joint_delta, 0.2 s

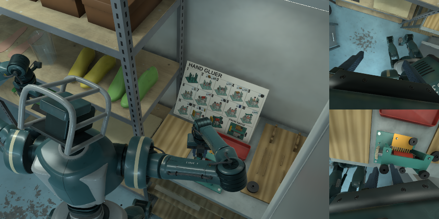R joints 37 115 -54 134 -85 66 -157, 248 -417 165, 0 0 -100, 4 -100 0, 33. L joints 130 60 -75 128 -39 113 -118, 229 221 432, 0 0 -100, -34 -94 0, 110. Torso joints 380. Base. Camera -504 -402 1421, 61 11 -79, 14 -99 -2

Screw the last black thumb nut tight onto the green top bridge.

R500501500500501500504495 B500500500
